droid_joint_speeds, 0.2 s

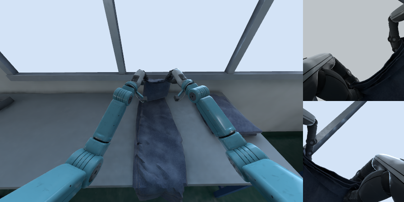R joints 51 17 -28 84 31 -22 6, 720 -101 261, 73 39 -56, 53 20 83, 0, tips 12 36 126, 22 50 126, 5 51 126. L joints 47 -1 -22 84 2 -27 14, 714 34 259, 77 -31 -56, -54 14 -83, 0, tips 13 -39 124, 22 -51 126, 3 -48 124. Torso joints 287. Base. Head 0 40. Camera 161 0 551, 77 0 -64, 0 -100 0

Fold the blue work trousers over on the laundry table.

[-0.42, 0.08, 0.10, 0.42, -0.13, -0.03, 0.05, 1.00, 0.000, 0.000, 0.000, 0.000, 0.000, 0.000, 0.000, 0.000, 0.000, -0.44, -0.04, -0.01, 0.41, -0.29, -0.05, 0.10, 1.00, 0.000, 0.000, 0.000, 0.000, 0.000, 0.000, 0.000, 0.000, 0.000, 0.000, 0.000, 0.000, 0.00, 0.00, 0.00]
